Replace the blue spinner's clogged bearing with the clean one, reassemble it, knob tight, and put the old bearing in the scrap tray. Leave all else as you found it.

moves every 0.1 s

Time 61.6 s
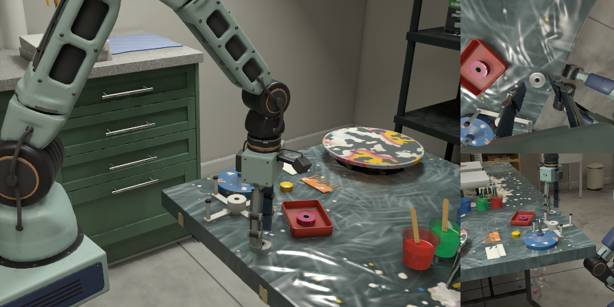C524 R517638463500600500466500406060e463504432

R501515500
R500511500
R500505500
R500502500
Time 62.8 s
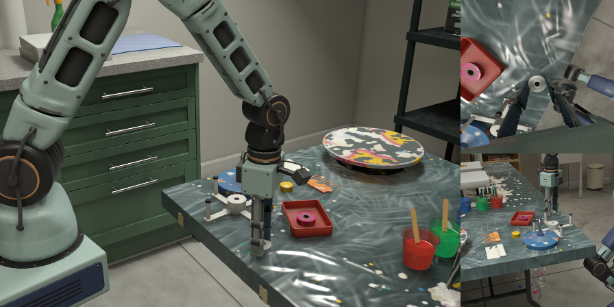C524 R517643463500600500466500406041e467506433

R500500500500500500490
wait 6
R500491500
R500483500
R500481500
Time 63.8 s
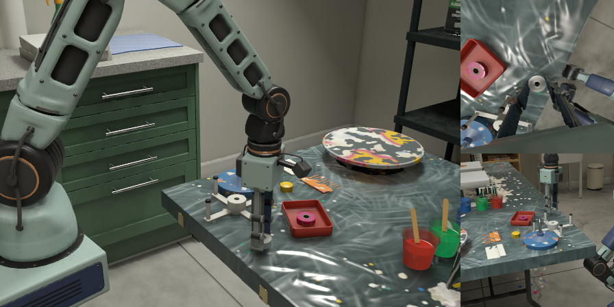C524 R517638462501600500466500406041e464504432

R499486500
R500491500
hold
hold
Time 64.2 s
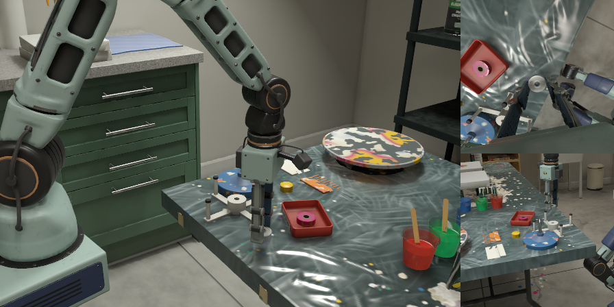C524 R517635462500600500466500406041e461503432

hold
R499493508
R498485518
R497481531
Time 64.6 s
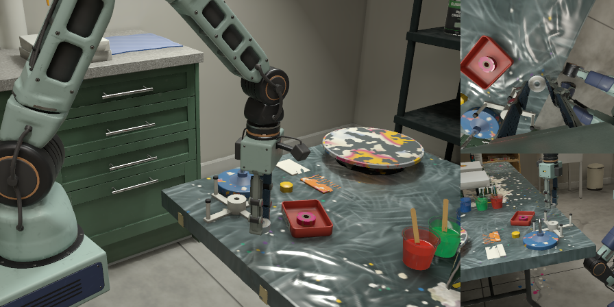C524 R516631468501600500466500406041e460502433

R496480541
R495481547
R495482548
R496482548
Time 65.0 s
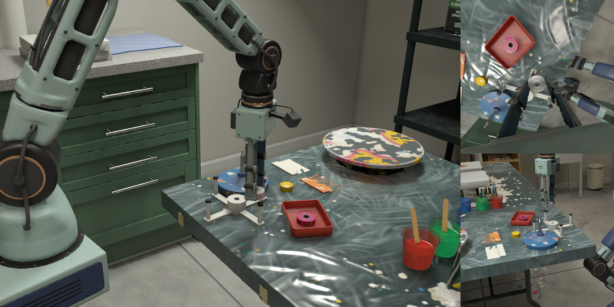C524 R514623488500600499466500406041e459503439

R495482549
R495483548
R496483549
R496483550
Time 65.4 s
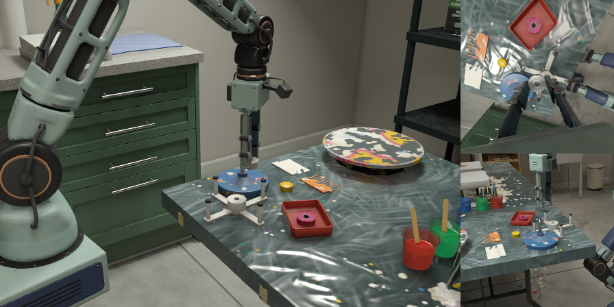C524 R512615510500600499466499406041e461505447

R495484550
R495488546
R495493542
R496501533
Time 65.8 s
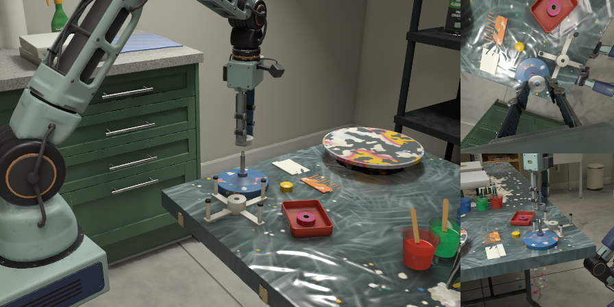C524 R509611529500600499466499406041e464511458

R498509522
R499512511
R500512503
R500507499
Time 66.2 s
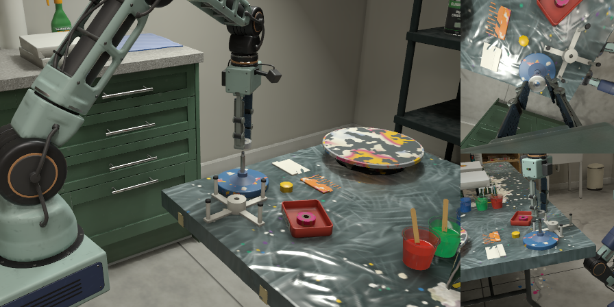C524 R509616533500600500466500406041e466515462

hold
hold
R500504500
R500509500
R500511500
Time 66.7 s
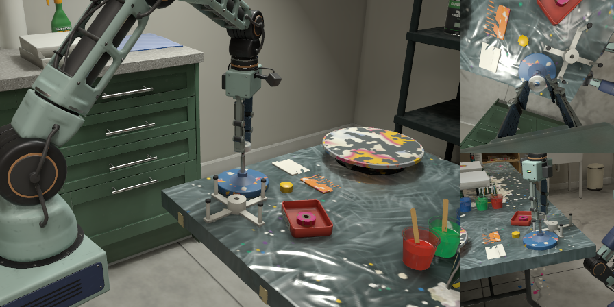C524 R509618533500600500466500406041e467515463

R500509500500499500500
R500507500500492500500
R500505500500485500500
R500504500500481500500
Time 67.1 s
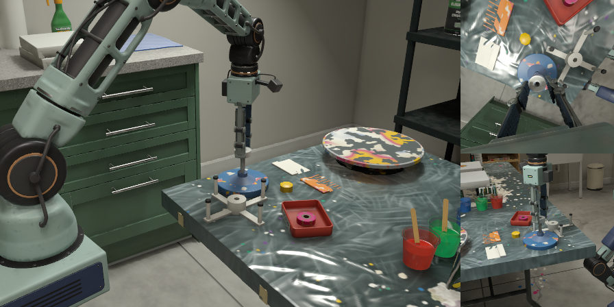C524 R509621533500600500477500403041e469516463

R500503500500480500500
R500503500500481500500
R500503500500483500500
R500502500500489500500
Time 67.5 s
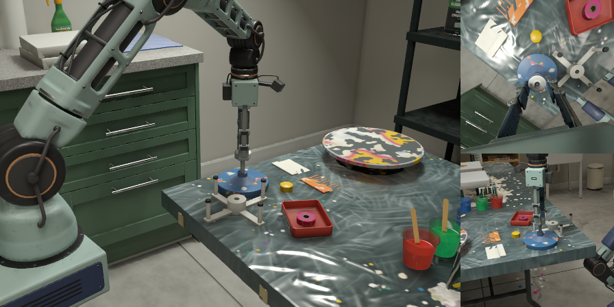C524 R509623533501600500506500400041e471518462

hold
R500500500
hold
R500501500
R500508500
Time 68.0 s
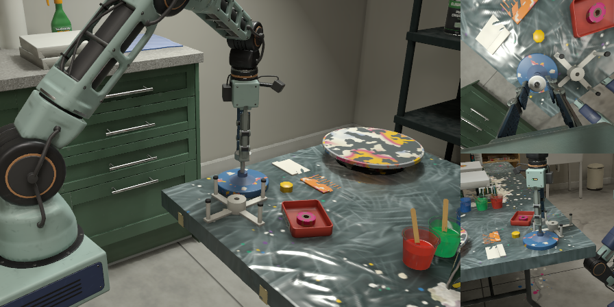C524 R509623533500600500509500400041e471518462

R500515500
R500519500
R500517499
R500513499
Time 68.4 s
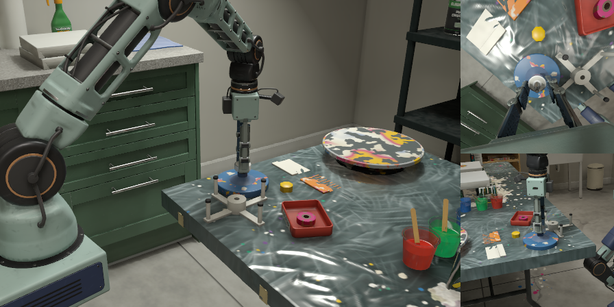C524 R509631533500600500509500400041e473520464

R500508500
R500504500
hold
hold
R499501500500500500517
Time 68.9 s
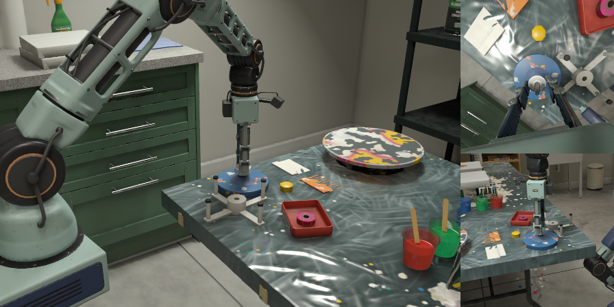C524 R509633533500600500509500400041e474521464

hold
hold
hold
hold
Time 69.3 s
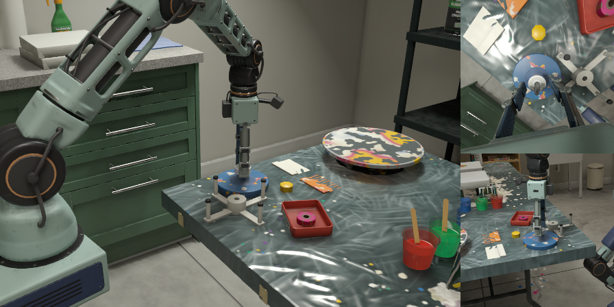C524 R509633533500600500509500400058e473521464

hold
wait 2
R501488500
R501476499500500500504
R499466495
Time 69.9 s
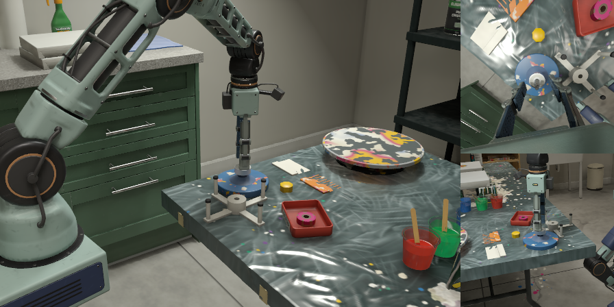C524 R509626533501600500509500400060e472519463

R498464489500502500500
R497473475
R494487462500502500500
R493502454500503501500
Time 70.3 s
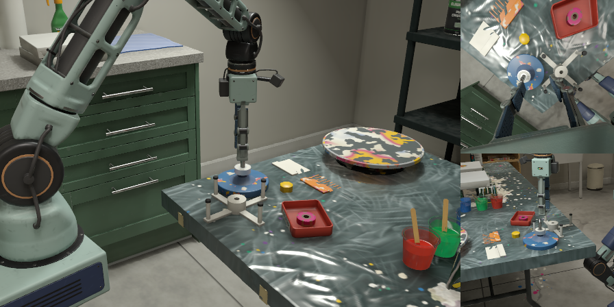C524 R507617523501600500506500400062e466510453

R493511452499503501500
R495517457499502500500
R496519468500502500500
R497519482499502501500
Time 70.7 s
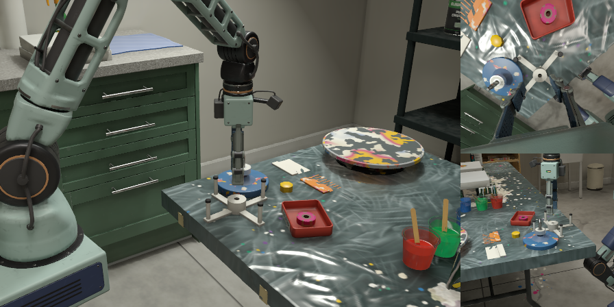C524 R505624503501600500502500400062e461505444

R499516493499502501500
R499510499
hold
hold
hold
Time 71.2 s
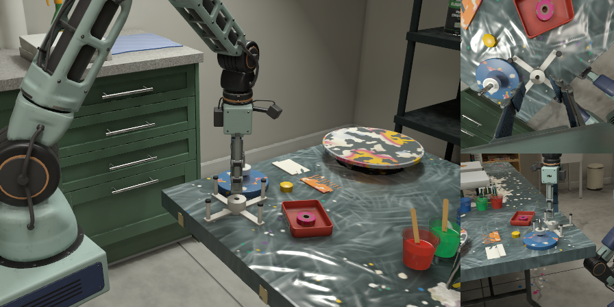C524 R505628503500600500501500400062e463506445

R500510500
R500520500
R500524500
R500522500
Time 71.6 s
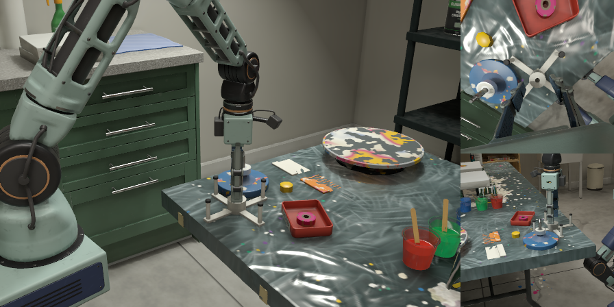C524 R505635503500600500501500400062e466508447

R500517499
R500511499
R501505500
R500502500
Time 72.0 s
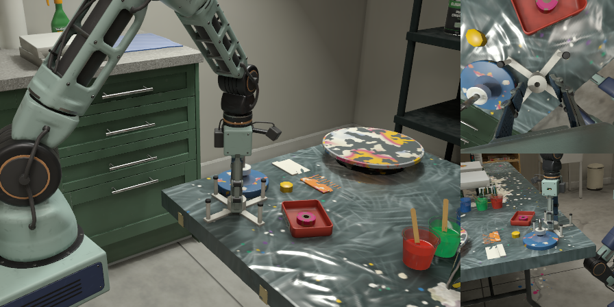C524 R505640503500600500501500400062e469510449

hold
R500500500500500500460
R500500500500500499460
R500500500500500500460
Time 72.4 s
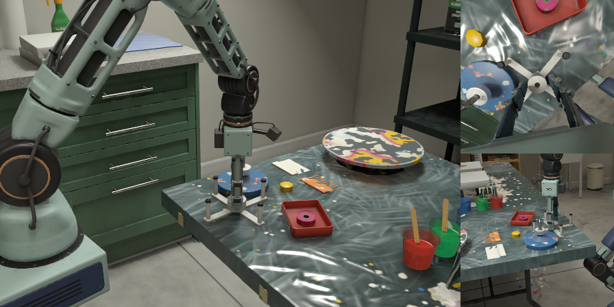C524 R505640503501600500501500400052e468510449

R500500500500500500460
R500500500500500500490
R500500500500500500490
R500500500500500500490
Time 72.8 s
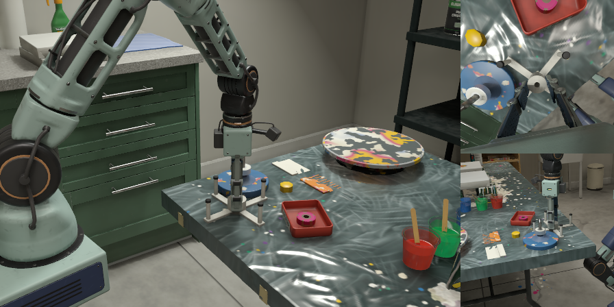C524 R505640502500600500501500400042e468510449

hold
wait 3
R500491500
R500483501
R500481501
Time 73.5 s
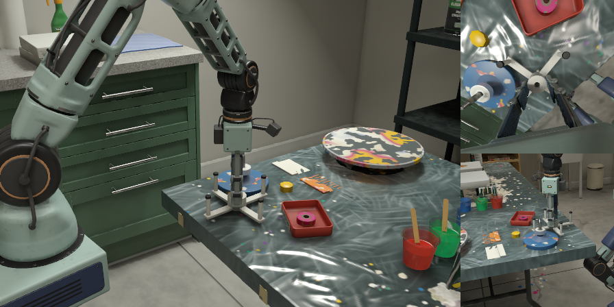C524 R505637503500600500501500400042e467509448

R501485500
R500492499
hold
hold
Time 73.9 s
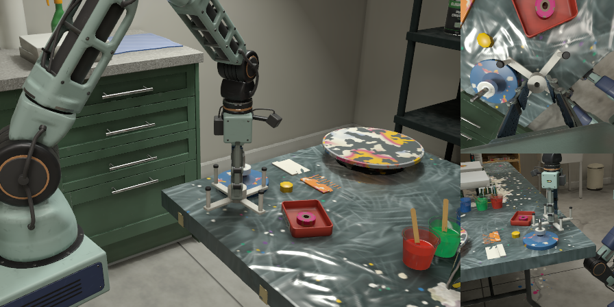C524 R505633503500600500501500400042e465507446

hold
R501493509500498500500
R503485518500497500500
R505477528500496500500
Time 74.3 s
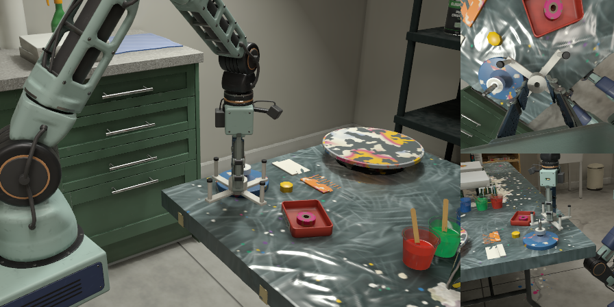C524 R506628508500600499504499400042e465508447

R506471534500496500500
R505468539500496500500
R505469539500495500500
R505473535501495500500
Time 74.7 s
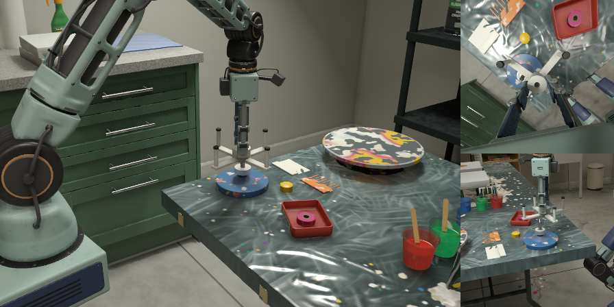C524 R508615525500600499511499401042e467511453

R504479530501496500500
R503489522501496499500
R502498515500496499500
R501506508500497500500
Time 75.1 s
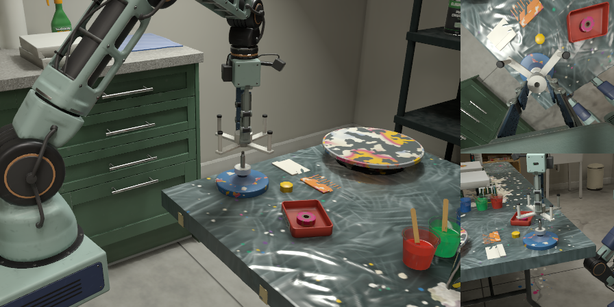C524 R509611533501600499517499401042e469514459

R501510503
R500507500
hold
hold
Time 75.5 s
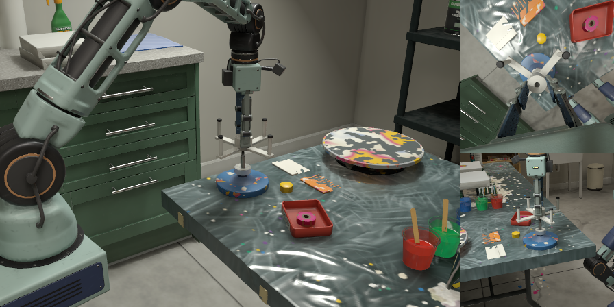C524 R509614533500600500517500402042e470515460

hold
R499504500
R499508499
R499510499
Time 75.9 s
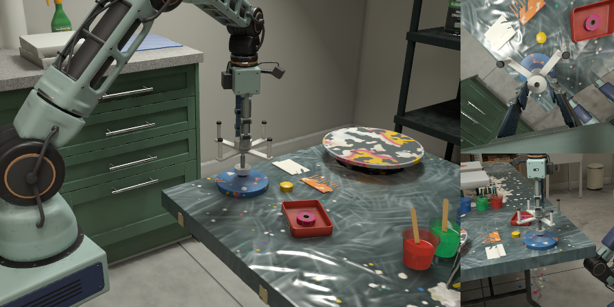C524 R509616533500600499517499401042e470516460

R500509500500501500500
R500507501500508500500
R500505500500515500500
R500503500500518500500
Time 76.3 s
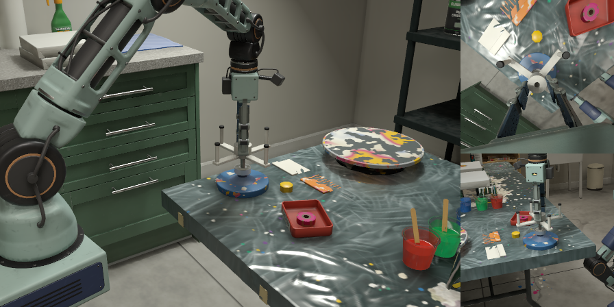C524 R508619533500600499502499400042e470516461

R500503500500519499500
R500503500500519499500
R499503501500517500500
R500502500500511500500
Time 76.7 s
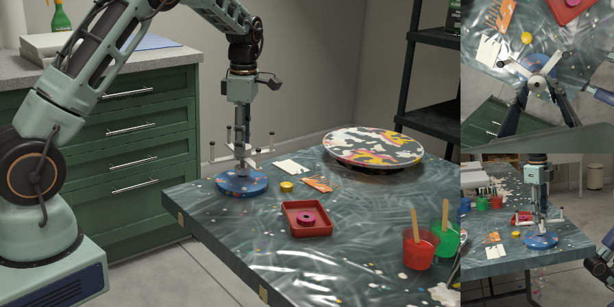C524 R508620533500600499475499403042e468516463

hold
hold
hold
R501508500
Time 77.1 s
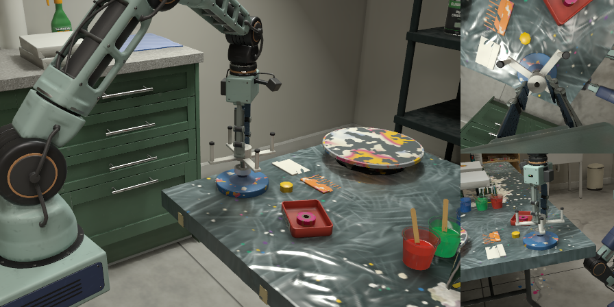C524 R508621533501600499474500403042e468516463

R501516500
R501517501
R500511500
R500505500501500500500
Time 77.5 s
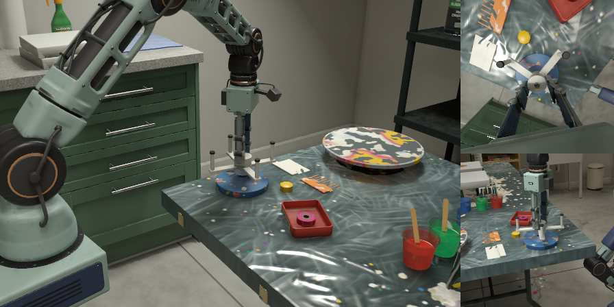C524 R509627533501600499474500403042e470518464

hold
hold
R500501500500500500517
hold
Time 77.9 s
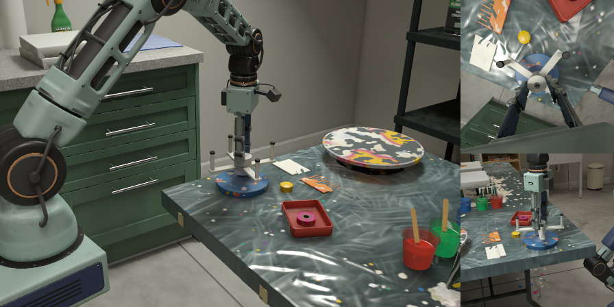C524 R509627533501600500474500403048e470518464

hold
hold
hold
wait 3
R501487500500500500492
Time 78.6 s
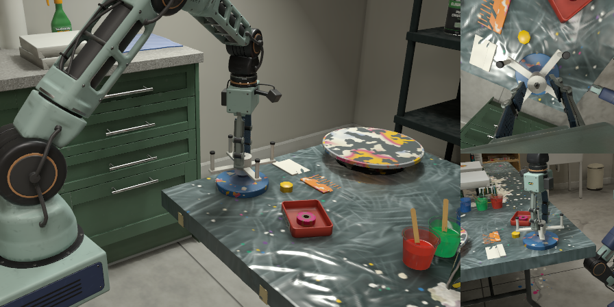C524 R509627533501600500474500403059e470518464

R505474499500499500500
R519466495500498500500
R534468492500497501500
R545479489500497501500
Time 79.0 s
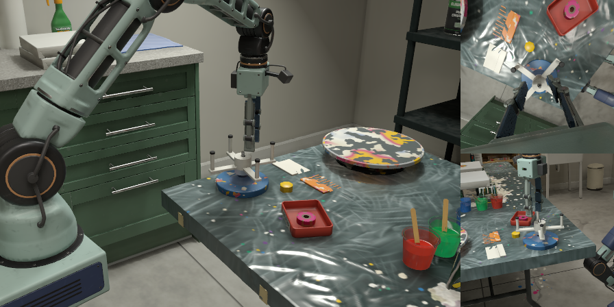C524 R517614532500600500477500403051e471517461

R548495489499497500500
R541517491499497500500
R531536494500497500500
R519544496500497499500
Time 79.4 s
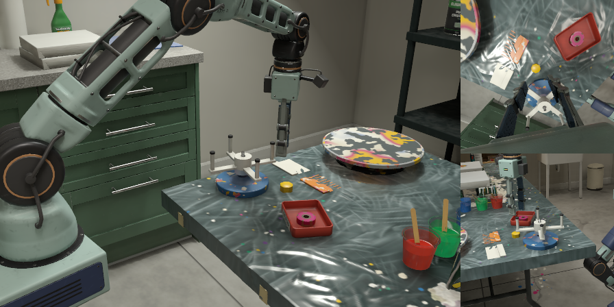C524 R534619528499600499481499402051e480527463

R510544498500497499500
R503535499501497499500
R501524499501498499500
R500511500500499499500
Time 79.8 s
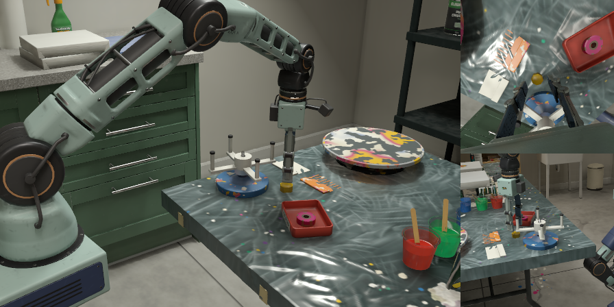C524 R537635527500600500486500401052e485533464

hold
hold
hold
R500508500
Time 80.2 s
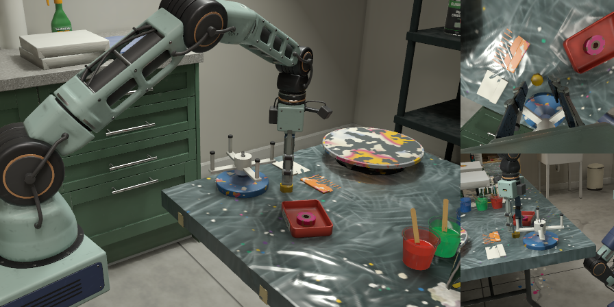C524 R537635527501600499486499401051e485533464

R499516500500499500500
R499518500
R500512500
R500506500
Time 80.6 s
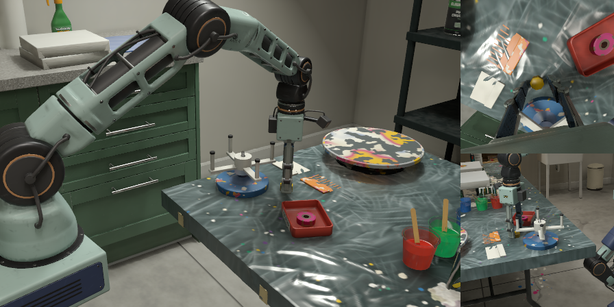C524 R537642527501600499487499401051e486535465

hold
hold
R500500500500500500460
R500500500500500500460
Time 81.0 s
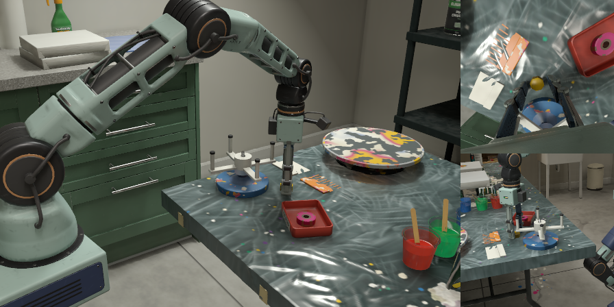C524 R537642527501600499487499401048e486535465

R500500500500500500460
R500500500500500500460
R500500500500500500467
hold
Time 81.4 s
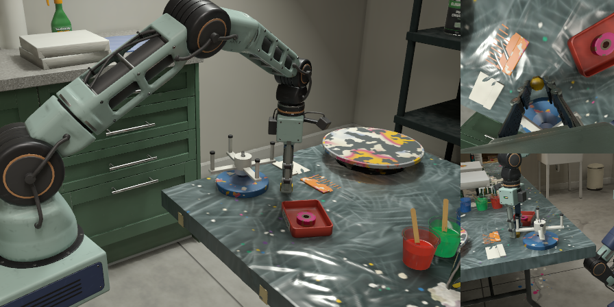C524 R537642527501600499487499401032e486536465

hold
hold
R500491500
R500483500
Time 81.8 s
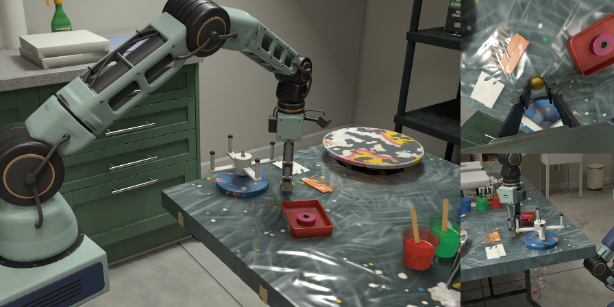C524 R537640527501600499487500401032e486535465

R500481500
R500486500
R500493500
hold
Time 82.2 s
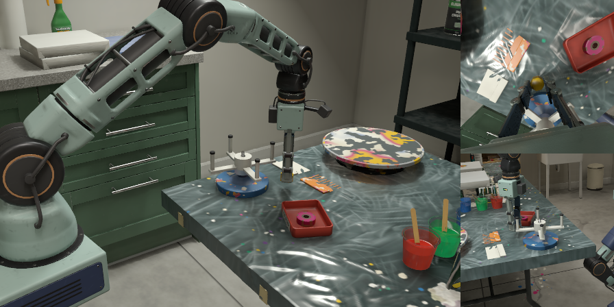C524 R537635527501600499487499401032e484532464

hold
hold
R499488501
R496476501
R485468503
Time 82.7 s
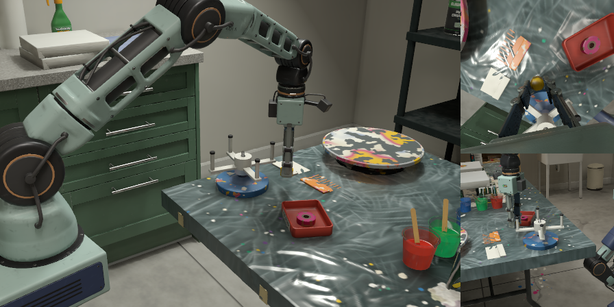C524 R536630528501600499487500401032e483530464

R473466506
R464467508
R460472509
R462478509
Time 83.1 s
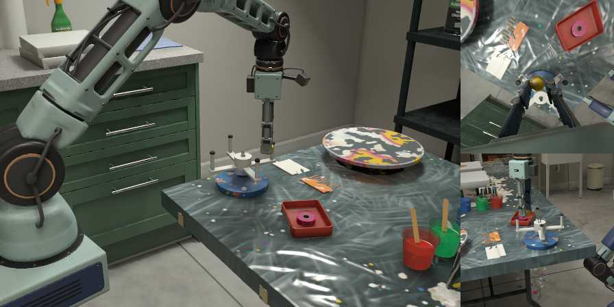C524 R524617530501600500487500401032e473519461

R466483508500500501500
R475493506
R483502504
R491510502
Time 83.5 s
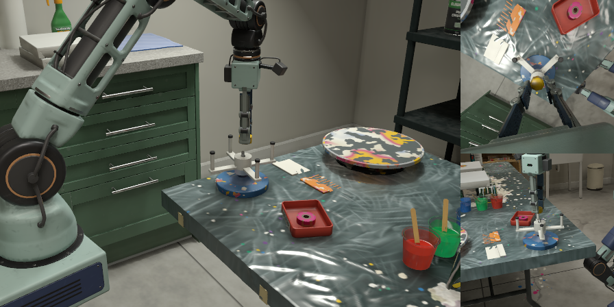C524 R510612533501600500487500401032e468515461

R497512500
hold
R501502500
hold
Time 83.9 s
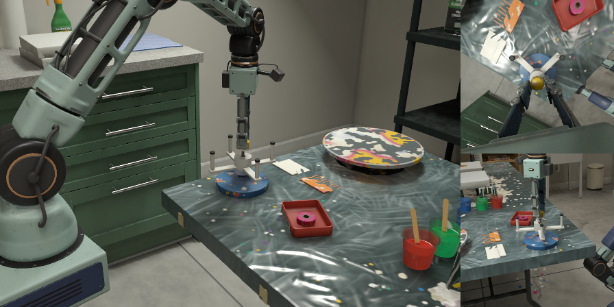C524 R509615533500600500487500401032e468515461

hold
R500504500
R500507500500501500500
R500507500500507500500
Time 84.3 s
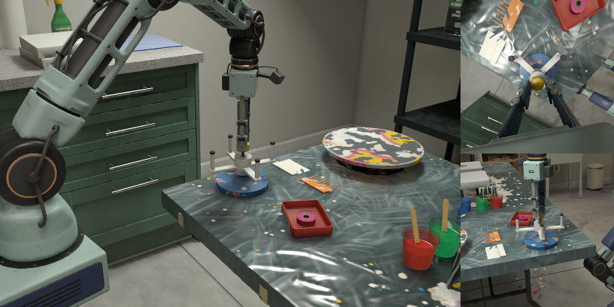C524 R509617534500600500485500401032e468516462

R500505500500513500500
R499505500500515500500
R499506500500515500500
R499507500500509500500
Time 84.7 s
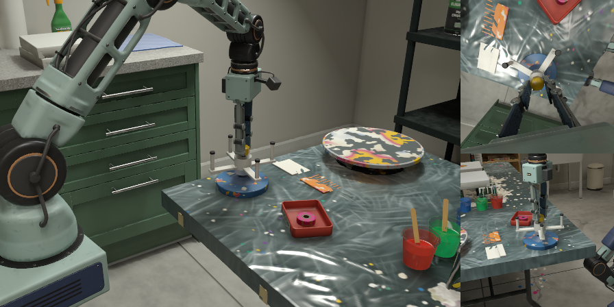C524 R509620533500600499464500407032e468516463

R500505500500503500500
R500504501
hold
hold
R500504501501523500500
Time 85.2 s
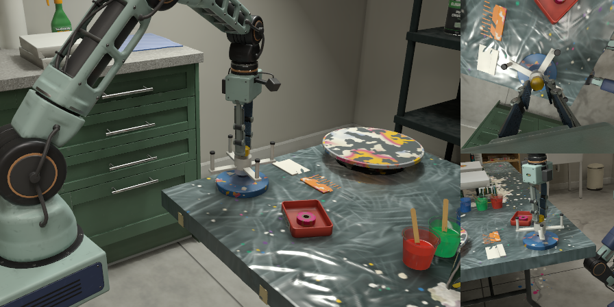C524 R509620533501600499463499407032e468516463

R500504501501546500500
R500504501500554500500
R500504501500555500500
R500504501500555500500
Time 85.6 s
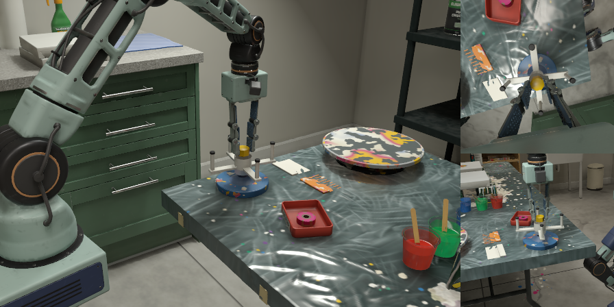C524 R509620533500600499409499458032e464515467

R500503501500555500500
R500503501500556500500
R500503501500556499500
R500503501500555499500
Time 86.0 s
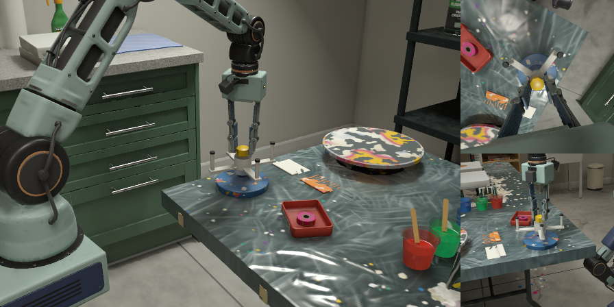C524 R509620533499600500408500539032e459515470

R500503501500556500500
R500503501500556500500
R500503501500556499500
R500503501500556500500
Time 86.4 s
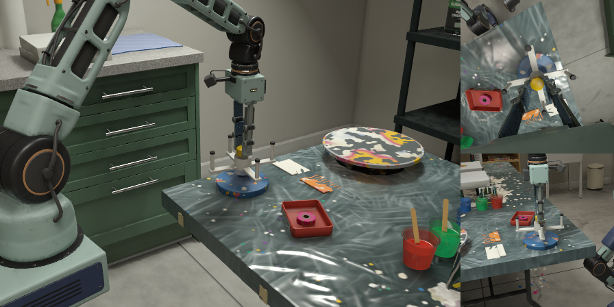C524 R509620533499600501468499595032e455515474

R500503501500555500500
R500503501500555500500
R500502501500556500500
R500502501500555500500
